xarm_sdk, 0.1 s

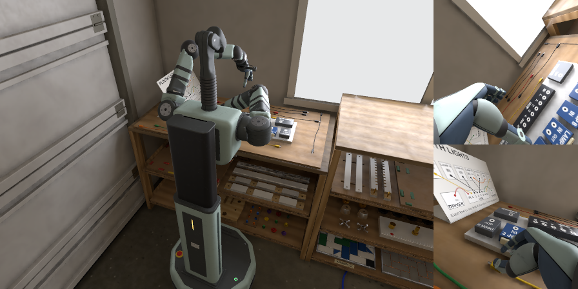R 439 227 65, -2 62 -78, 100 5 1, 7, tips 13 26 104, 13 54 105, 5 36 62, -9 34 55. L 562 23 337, 0 0 -100, -100 0 0, 81, tips 13 10 103, 18 -89 104, 3 -89 105, -11 -90 102. Base. Camera -867 -504 996, 72 37 -58, 44 -90 -3
right.set_servo_cartesian([439.2, 226.6, 65.3, 179.0, -38.5, 93.3])
right.set_gripper_position(69)
right.move_thumb(12.7, 26.1, 104.0)
right.move_index(12.8, 54.4, 104.7)
right.move_middle(5.2, 36.2, 62.3)
right.move_ring(-8.6, 33.6, 55.4)
left.set_servo_cartesian([561.9, 22.9, 337.2, 179.9, 0.0, -90.0])
left.set_gripper_position(850)
left.move_thumb(12.6, 10.3, 103.3)
left.move_index(17.8, -89.0, 104.3)
left.move_middle(3.4, -89.5, 105.3)
left.move_ring(-10.6, -90.1, 102.1)
base.move(0.0, 0.0, 0.0)

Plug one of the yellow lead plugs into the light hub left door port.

right.set_servo_cartesian([439.7, 228.5, 52.9, 177.8, -40.8, 95.5])
right.set_gripper_position(112)
right.move_thumb(12.0, 22.6, 104.4)
right.move_index(12.3, 55.2, 105.3)
right.move_middle(5.2, 35.8, 62.4)
right.move_ring(-8.6, 33.6, 56.0)
left.set_servo_cartesian([561.8, 23.0, 338.0, 179.9, 0.0, -90.0])
base.move(0.0, 0.2, 0.0)
